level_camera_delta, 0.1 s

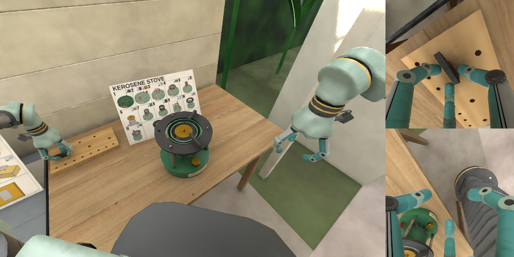R 302 379 282, 0 100 0, -38 0 -92, 65, tips 0 -41 143, 35 20 142, -35 20 143. L -595 589 409, 0 100 -1, -55 1 83, 32, tips 0 24 147, 21 -12 146, -20 -12 146. Base. Camera 639, 0 72 69, 100 0 0

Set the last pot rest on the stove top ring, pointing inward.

R500500500500500500501t500500500i500500500m500500500 L500506500501500500500t500500500i500500500m500500500 B500500500
